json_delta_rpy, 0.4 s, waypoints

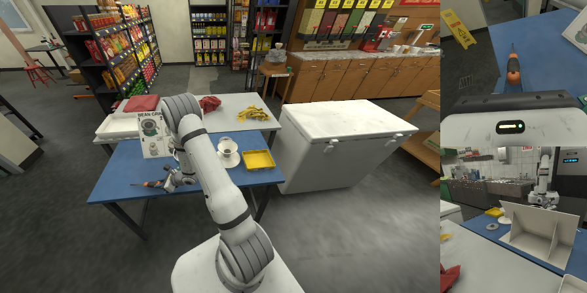R 555 183 855, 52 69 -50, 80 -60 0, 25. Camera -4 110 1558, 64 -35 -68, -48 -88 0

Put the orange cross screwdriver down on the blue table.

{"arm": {"position": {"x": 5.8, "y": -10.6, "z": -20.4}, "rotation": {"roll": -0.3, "pitch": 0.2, "yaw": 3.0}, "grip": 0.21}}
